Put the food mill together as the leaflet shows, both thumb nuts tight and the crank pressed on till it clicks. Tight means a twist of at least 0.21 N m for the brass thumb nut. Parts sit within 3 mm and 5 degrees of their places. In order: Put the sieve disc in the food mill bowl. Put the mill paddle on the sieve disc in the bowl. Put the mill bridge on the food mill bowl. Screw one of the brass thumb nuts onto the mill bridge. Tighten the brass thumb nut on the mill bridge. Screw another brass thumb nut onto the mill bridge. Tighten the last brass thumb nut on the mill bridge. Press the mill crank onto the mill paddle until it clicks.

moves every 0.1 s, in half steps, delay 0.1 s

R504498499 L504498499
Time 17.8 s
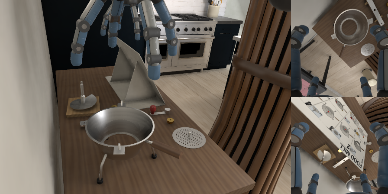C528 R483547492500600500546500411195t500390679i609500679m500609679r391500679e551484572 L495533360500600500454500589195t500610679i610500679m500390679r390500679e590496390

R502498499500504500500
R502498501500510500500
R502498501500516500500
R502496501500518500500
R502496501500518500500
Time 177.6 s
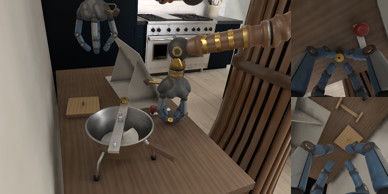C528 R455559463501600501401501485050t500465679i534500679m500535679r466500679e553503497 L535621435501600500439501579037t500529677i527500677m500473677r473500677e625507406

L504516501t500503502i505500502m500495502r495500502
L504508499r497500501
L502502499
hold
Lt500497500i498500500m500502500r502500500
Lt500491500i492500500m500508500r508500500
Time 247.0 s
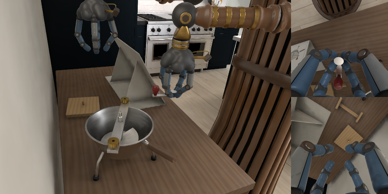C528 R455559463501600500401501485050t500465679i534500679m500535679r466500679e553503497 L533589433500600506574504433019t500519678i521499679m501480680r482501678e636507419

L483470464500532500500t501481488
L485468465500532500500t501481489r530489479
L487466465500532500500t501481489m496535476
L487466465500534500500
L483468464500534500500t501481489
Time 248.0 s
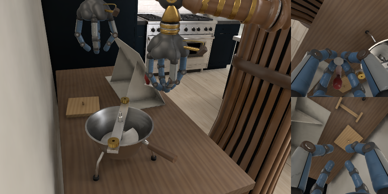C528 R455559462501600501401501485050t500465679i534500679m500535679r466500679e553503497 L521575415503600505521504402019t500519678i521499679m501480680r482500678e621507396

L467490468500532500500t502481489e453486437
L467494468499532502500t502482489e454482440
L468496466501530502500t502482490
L469494469502530501500t502482490m494536475
L469492469502530501500t502482490
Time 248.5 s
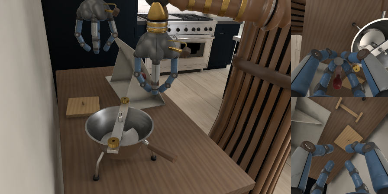C528 R455559462501600501401501485050t500465679i534500679m500535679r466500679e553503497 L512574406504600503491504400019t500519678i521499679m501480680r482500678e610502382

L467492468502530501500t502482489i466504478r530488479
L469494471499528502500t502482490
L472496472499528502500t502482490
L475496470502528501500t502482490i467505479
L475496470502526501500t502482490
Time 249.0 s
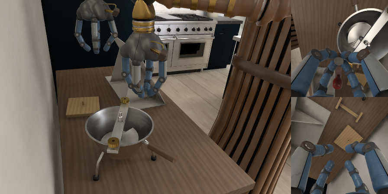C528 R455559462501600501401501485050t500465679i534500679m500535679r466500679e553503497 L503573397505600502463504407019t500519678i521499679m501480680r482500678e600497372

L474496472499524502500t502482490
L476496475499524502500t502482489i466504478m493537474
L478496475499524502500t502482489
L477496477500522500500t502482490
L479494480500520500500t502483490i467504478
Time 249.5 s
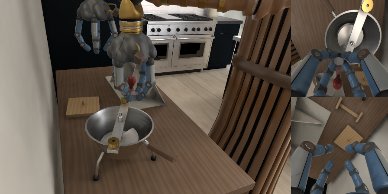C528 R455559462501600501401501485050t500465679i534500679m500535679r466500679e553503497 L496572390505600501443504418019t500519678i521499679m501480680r482500678e593491366

L480492482501520502500t502483490
L482496483501520502500t502483490r530487478
L482498483500518500500t502483490
L483496485500516500500t502483490
L485496488500514500500t502483490m492537474
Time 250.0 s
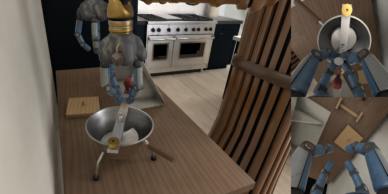C528 R455559462501600501401501485050t500465679i534500679m500535679r466500679e553503497 L490572385506600500429504430019t500519678i521499679m501480680r482500678e586487363

L492496492499508502500t502483490
Lt502483490
Lt502483490
Lt502483490
L504500501t502483490
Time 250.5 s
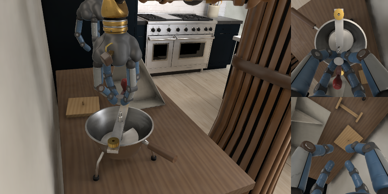C528 R455559462501600501401501485050t500465679i534500679m500535679r466500679e553503497 L488571383505600499425503434019t500519678i521499679m501480680r482500678e586486362

L504504499502496499500t503483490
L502508499503492497500t503483491
L501514496503492497500t503484491m491537473r530486478
L502516499504492499500t503484491
L502518499t503484491
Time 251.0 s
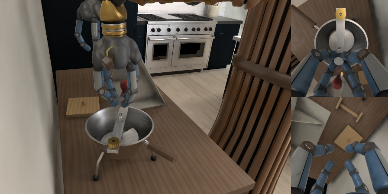C528 R455559462501600501401501485050t500465679i534500679m500535679r466500679e553503497 L488574383507600502429506430020t500519678i521499679m501480680r482500678e584486363

L502516499t503484491
L502512499t503484491
L504508501500500500500t503484491m491538473
L504504501t503484491
Lt503484491
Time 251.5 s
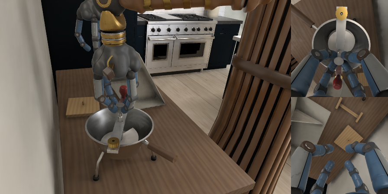C528 R455559462501600501401501485050t500465679i534500679m500535679r466500679e553503497 L488578383507600503430507429020t500519678i521499679m501480680r482500678e584486364

Lt503484491
Lt503484491
Lt503484491
L502500499t503484491m490538472
L502502499t503484491
L502504501t503484491
L504506501t503484491
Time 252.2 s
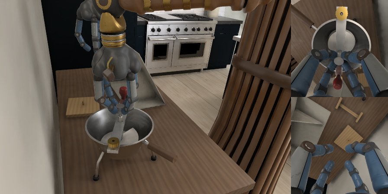C528 R455559462501600501401501485050t500465679i534500679m500535679r466500679e553503497 L488579383507600503430507429020t500519678i521499679m501480680r482500679e583486364

L504506501t503484491i467504479
L504506501t503484491
L502504499t503484491
L502504499t503484491m490538472
Lt503484491
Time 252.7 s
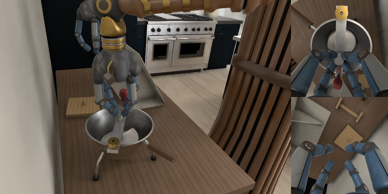C528 R455559462501600501401501485050t500465679i534500679m500535679r466500679e553503497 L488581382507600503430507429020t500519678i521499679m501480680r481500679e583486365

Lt503484492
Lt503484492
Lt503484491m489538472
Lt503484491
Lt503484491r531486478
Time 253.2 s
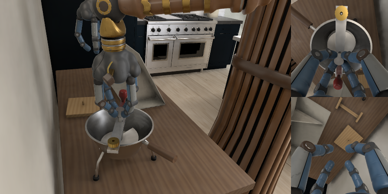C528 R455559462501600501401501485050t500465679i534500679m500535679r466500679e553503497 L488581382507600503430507429020t500519679i521499679m500480680r481501679e583486365

L502500499t503484491
L502504499t503484491
L504504501t503484491
L504504501500502500500t503485491
L504504499t503485491
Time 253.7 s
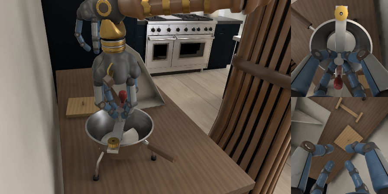C528 R455559462501600501401501485050t500465679i534500679m500535679r466500679e553503497 L488582382507600503429507429020t500519679i521499679m500480680r481501679e583486365

L502506499t503485491
L502506499t503485491
L502508501t503485492m489539471
L502510501t503485492
Lt503485492i468504479
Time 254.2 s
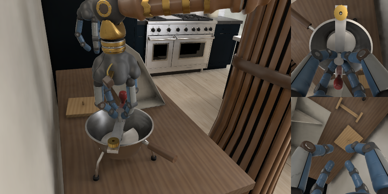C528 R455558462501600501401501485050t500465679i534500679m500535679r466500679e553503497 L488583383507600503429507430020t500519678i521499679m500480680r481501679e582485365

Lt503485492
Lt504485492
Lt504485492
Lt504485492
L502512501t504485492
L504514499t504485492
L504516499498502501500t500479487i467501479m499535477r530499480
L506518500
L506520500498502499500
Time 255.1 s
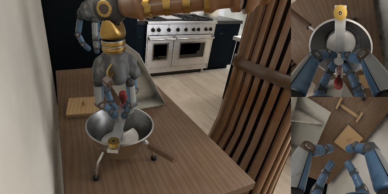C528 R455559463501600500401501485050t500465679i534500679m500535679r466500679e553503497 L488583383507600503428507431019t500518678i521498679m501480680r482501678e582485365

L506522500
hold
L506520500500500500500
hold
hold
L506518500
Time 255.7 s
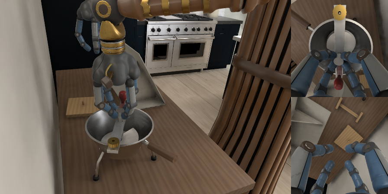C528 R455559463501600500401501485050t500465679i534500679m500535679r466500679e553503497 L488583383507600503428507431019t500518678i521497679m501480680r482501678e582485365

L506514500
L506510500
L506506500
L506502500
L504498499
L504494499
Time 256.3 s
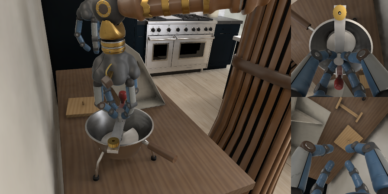C528 R455559462501600501401501485050t500465679i534500679m500535679r466500679e553503497 L488583382507600503428507431019t500518678i521498679m500480680r482502678e582486365

L504492499
hold
hold
L504496501
Lm501534478r530497480
hold
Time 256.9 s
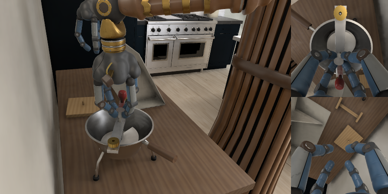C528 R455559462501600501401501485050t500465679i534500679m500535679r466500679e553503497 L488582382507600503428507431019t500518678i521497679m500480680r482502678e583486365

hold
L504498501500506500500
L504500501500512500500
L504502501
L504502501
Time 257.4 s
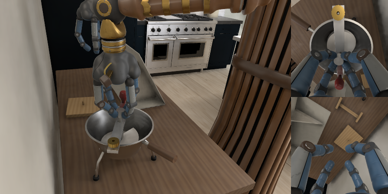C528 R455559462501600501401501485050t500465679i534500679m500535679r466500679e553503497 L488583383507600502424507435019t500518678i521497679m500480680r482502678e583485365

L504504499
L504506499i467504478m501534477r529496480
L504510499
L504516499
L504522499
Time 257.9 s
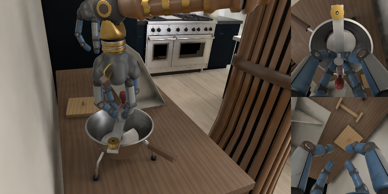C528 R455558463501600500401501485050t500465679i534500679m500535679r466500679e553503497 L488583383507600502424507435019t500518678i521497679m500480680r482502678e582485365

L507526498i467503479m500534478r529498481
L507530498
L507532498
L509532498
hold
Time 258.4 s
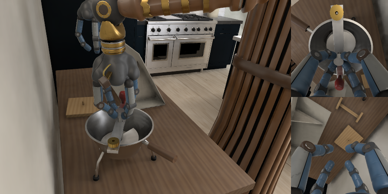C528 R455559463500600500401501485050t500465679i534500679m500535679r466500679e553503497 L488583383507600502424507435018t500518678i521497679m500480679r483503677e581484365

hold
L509528498
L511522499
L511516499
L508510500
L506504502
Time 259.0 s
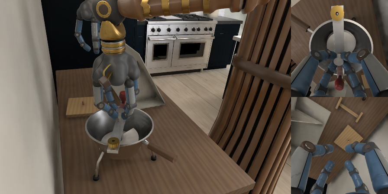C528 R455559462501600501401501485050t500465679i534500679m500535679r466500679e553503497 L488583382507600502424507435018t500518678i521497679m500480679r483503678e582485365

L506502502t500485491i475503485m500527484r522498486
L506500502t500495497i491501496m500510496r508499496
Lt500501500i501500500m501500500r500499500
L506502500m501499500r499500500
Lt500501499i501500499m501498499r499500499
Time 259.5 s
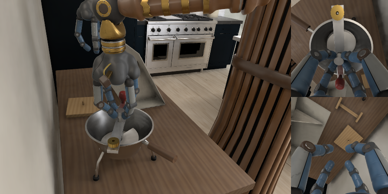C528 R455558462501600501401501485050t500465679i534500679m500535679r466500679e553503497 L488583383507600502424507435022t500520678i523497680m500478680r481503678e583485365

Lt500502499i501500499m500498499r498500499
Lt500506500i505500500m500493500r494499500
Lt500513501i511502500m500488500r486498501
Lt500510501i509502500m500491500r488498501
Li505502500r493498501
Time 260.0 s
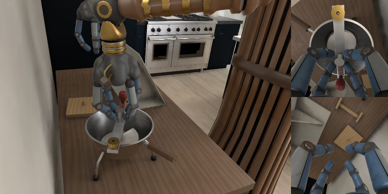C528 R455559462501600501401501485050t500465679i534500679m500535679r466500679e553503497 L488583382507600502424507435044t500532678i531498679m500468679r470501678e583486365

hold
Li500501500
L502496501
L502484501
L501470498
L501458498
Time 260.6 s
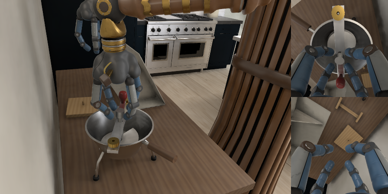C528 R455559462501600501401501485050t500465679i534500679m500535679r466500679e553503497 L488580382507600502424507435046t500533679i533500679m500467679r467500679e583486364

L502454501e494490484
L508452502
L514452502
L526456503
L538462506
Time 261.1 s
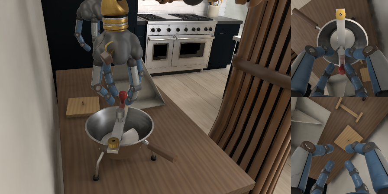C528 R455559462501600501401501485050t500465679i534500679m500535679r466500679e553503497 L490567383507600502424506435046t500533679i533500679m500467679r467500679e588486360

L549468509
L558470509
L560470508
L561470511
L559470510
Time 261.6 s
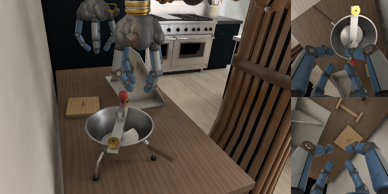C528 R455558462501600500401501485050t500465679i534500679m500535679r466500679e553503497 L505558385506600502424506435046t500533679i533500679m500467679r467500679e602494362

L560472508
L556474507
L554476506
L550476505
L547476502
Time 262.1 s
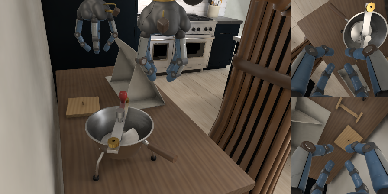C528 R455559462501600500401501485050t500465679i534500679m500535679r466500679e553503497 L519551387506600502424506435046t500533679i533500679m500467679r467500679e615499367

L541480503
L533484501
L521492499
L510498501
hold
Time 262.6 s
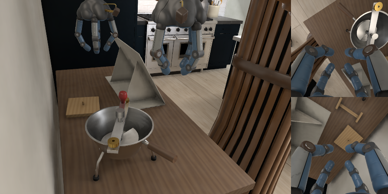C528 R455559462501600501401501485050t500465679i534500679m500535679r466500679e553503497 L525547388507600502424507435046t500533679i533500679m500467679r467500679e621501370

hold
hold
hold
hold
hold
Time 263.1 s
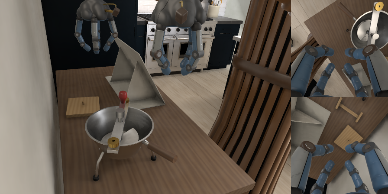C528 R455559462501600501401501485050t500465679i534500679m500535679r466500679e553503497 L525548388507600502424507435046t500533679i533500679m500467679r467500679e620501370

hold
hold
hold
hold
hold
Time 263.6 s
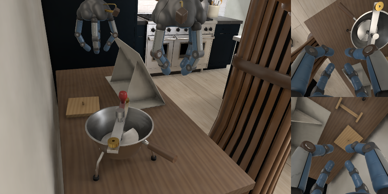C528 R455559462501600501401501485050t500465679i534500679m500535679r466500679e553503497 L525548388507600502424507435046t500533679i533500679m500467679r467500679e620501370

done
